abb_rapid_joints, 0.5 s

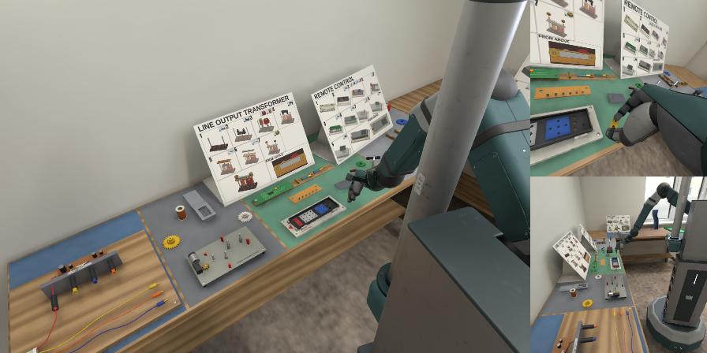R joints -86 48 105 -15 31, 74 610 59, -30 17 -94, 48 88 1, 8, tips 15 31 124, 15 65 125, 6 43 67. Torso joints 646. Base. Camera -364 -112 785, 16 77 -61, 96 -26 -6
MoveAbsJ [-85.7,48.1,105.3,-15.1,30.9], vmax, fine, tool0;
g_MoveTo 8.1;
Set_thumb [15.2,31.0,124.1];
Set_index [15.1,64.9,125.3];
Set_middle [6.0,43.3,67.5];
Set_torso [646.4];
Set_base [0.0,0.0,0.0];

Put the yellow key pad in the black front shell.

MoveAbsJ [-85.8,48.2,105.2,-15.1,31.0], vmax, fine, tool0;
g_MoveTo 4.8;
Set_thumb [15.6,33.7,122.8];
Set_index [15.5,62.6,124.8];
Set_middle [5.9,43.5,67.8];
Set_base [95.0,7.5,9.5];
